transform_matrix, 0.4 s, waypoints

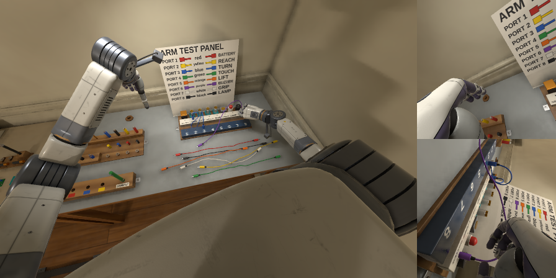R 560 -517 90, 80 -34 -50, 44 90 8, 12, tips 18 28 107, 18 66 108, 6 43 72, -10 42 62, -22 40 56. L 625 -13 356, 0 0 -100, -100 0 0, 96, tips 15 12 123, 21 -106 124, 4 -106 125, -13 -107 122, -28 -104 102. Base. Camera 112 -32 741, 48 -25 -84, -46 -89 0
right matrix: -0.419 0.436 0.796 0.560 0.282 0.896 -0.343 -0.517 -0.863 0.081 -0.498 0.090; gripper: 0.012; thumb: 0.018 0.028 0.107; index: 0.018 0.066 0.108; middle: 0.006 0.043 0.072; ring: -0.010 0.042 0.062; little: -0.022 0.040 0.056
left matrix: 0.000 -1.000 -0.001 0.625 -1.000 0.000 -0.001 -0.013 0.001 0.001 -1.000 0.356; gripper: 0.096; thumb: 0.015 0.012 0.123; index: 0.021 -0.106 0.124; middle: 0.004 -0.106 0.125; ring: -0.013 -0.107 0.122; little: -0.028 -0.104 0.102
base: 0.000 0.000 0.000

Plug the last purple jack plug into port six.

right matrix: -0.322 0.691 0.647 0.525 0.551 0.693 -0.465 -0.489 -0.770 0.207 -0.604 0.125; middle: 0.006 0.043 0.074; ring: -0.010 0.041 0.065; little: -0.021 0.039 0.059
left matrix: 0.000 -1.000 0.000 0.625 -1.000 0.000 0.000 -0.013 0.000 0.000 -1.000 0.356
